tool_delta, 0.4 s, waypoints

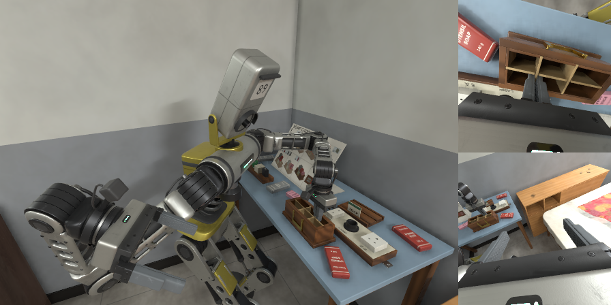R -91 288 268, 89 46 -3, 0 -6 -100, 110. L 312 561 661, 0 100 0, -31 0 95, 3. Base. Camera 628, -2 38 92, 100 5 0

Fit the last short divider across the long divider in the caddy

R500500500 L500500500500500500520 B500500500
